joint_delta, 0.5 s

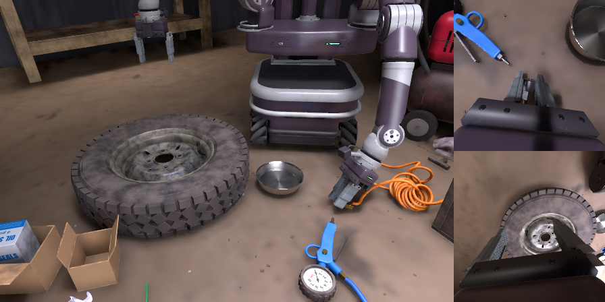R joints 66 17 24 105 0 34 -66, 206 -515 348, 0 0 -100, 0 100 0, 94. L joints 0 75 40 48 87 28 21, 510 86 34, 24 -47 -85, -96 -27 -12, 27. Torso joints 105. Camera 1204 -101 614, -84 -15 -53, -16 99 -4

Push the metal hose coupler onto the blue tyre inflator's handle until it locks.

L431461554477748372622496
